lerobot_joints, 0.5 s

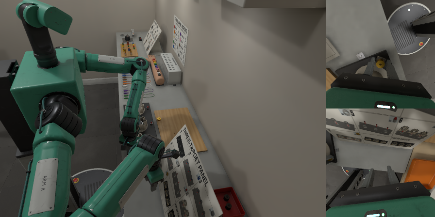R joints 118 98 -122 138 -95 90 -148, 337 -424 197, 0 0 -100, 15 -99 0, 38. L joints 80 -4 -115 108 72 -70 -15, 323 -113 19, 0 0 -100, -74 67 0, 33. Torso joints 690. Base. Camera 215 -825 900, 29 73 -62, 94 -34 3
{"right_j1.pos": 117.9, "right_j2.pos": 98.0, "right_j3.pos": -121.6, "right_j4.pos": 137.7, "right_j5.pos": -95.4, "right_j6.pos": 90.3, "right_j7.pos": -147.7, "right_grip.pos": 35, "left_j1.pos": 80.4, "left_j2.pos": -3.9, "left_j3.pos": -115.4, "left_j4.pos": 107.8, "left_j5.pos": 72.3, "left_j6.pos": -69.9, "left_j7.pos": -15.2, "left_grip.pos": 30, "t1.pos": 689.7, "forward.pos": 0.0, "left.pos": 0.0, "turn_left.pos": 0.0}

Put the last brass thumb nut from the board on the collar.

{"right_j1.pos": 117.9, "right_j2.pos": 98.0, "right_j3.pos": -121.6, "right_j4.pos": 137.7, "right_j5.pos": -95.4, "right_j6.pos": 90.3, "right_j7.pos": -147.7, "right_grip.pos": 35, "left_j1.pos": 83.4, "left_j2.pos": -2.9, "left_j3.pos": -112.1, "left_j4.pos": 110.6, "left_j5.pos": 75.5, "left_j6.pos": -72.3, "left_j7.pos": -14.8, "left_grip.pos": 30, "t1.pos": 689.8, "forward.pos": 0.0, "left.pos": 0.1, "turn_left.pos": 0.0}
